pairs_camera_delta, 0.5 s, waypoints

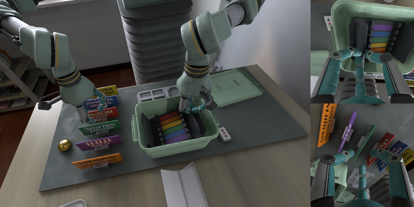R -216 32 527, 7 64 77, -18 -75 64, 44, tips 0 -30 146, 26 15 147, -26 15 147. L 113 16 501, 7 65 75, -70 57 -43, 5, tips 0 9 145, 14 -2 140, 5 -6 142. Base. Camera 554, -7 -64 -76

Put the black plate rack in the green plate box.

R: position x=+0 y=+0 z=+0 grip=+1 thumb thumb_x=+0 thumb_y=+0 thumb_z=+0 index index_x=+0 index_y=+0 index_z=+0 middle middle_x=+0 middle_y=+0 middle_z=+0 | L: position x=+5 y=+16 z=+21 rotation rx=+0.5 ry=+2.5 rz=-2.2 grip=+20 thumb thumb_x=+2 thumb_y=-29 thumb_z=-22 index index_x=-26 index_y=+8 index_z=-16 middle middle_x=+14 middle_y=+28 middle_z=-22 | base forward=+0 left=+0 turn_left=+0.0
